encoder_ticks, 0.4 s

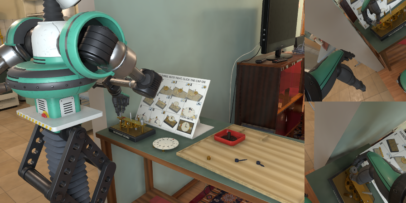R joints 55 -3 -88 78 22 -67 63, 411 200 920, 1 -1 -100, 89 45 0, 26, tips 15 27 125, 24 69 126, 6 68 125, -10 42 56, -22 41 51. L joints -57 20 37 139 45 -54 -8, 229 382 942, 0 1 -100, -100 0 0, 96, tips 15 12 123, 21 -106 124, 4 -106 125, -13 -107 122, -28 -104 102. Torso joints 396. Base. Camera -470 -890 1390, 69 66 -29, 68 -73 -5
2679,2017,1043,2937,2297,1289,2759,26,15,27,125,24,69,126,6,68,125,-10,42,56,-22,41,51,1401,2280,2468,3625,2565,1439,1959,96,15,12,123,21,-106,124,4,-106,125,-13,-107,122,-28,-104,102,396,0,0,2048

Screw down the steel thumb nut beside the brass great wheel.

2743,2076,1022,2915,2597,1507,2293,35,15,22,125,24,72,126,6,72,125,-10,40,62,-21,39,56,1402,2280,2467,3624,2564,1439,1959,96,15,12,123,21,-106,124,4,-106,125,-13,-107,122,-28,-104,102,396,0,0,2048
